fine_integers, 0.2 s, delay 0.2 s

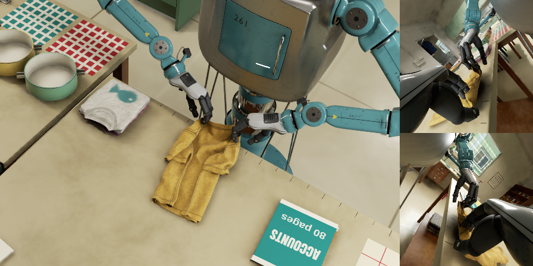R 278 -51 833, 10 37 -92, 26 89 38, 31, tips 15 25 125, 21 70 125, 4 71 125. L 274 93 833, 20 -32 -93, -49 78 -38, 30, tips 15 -24 124, 21 -70 125, 5 -69 125. Base. Camera 1328 477 2166, -57 -29 -77, -54 84 9
27807,-5134,83295,4211,30048,5958,3111,1502,2453,12467,2087,7027,12545,397,7103,12542,27422,9316,83275,-8273,28666,-5588,3046,1525,-2416,12404,2082,-6984,12491,457,-6941,12514,0,0,0

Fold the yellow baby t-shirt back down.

30916,-5924,86339,5611,29943,4883,2956,1502,2467,12479,2082,6911,12552,397,6952,12539,29657,10372,86076,-6792,29560,-4817,3023,1518,-2448,12409,2082,-6943,12489,393,-6959,12482,0,0,0
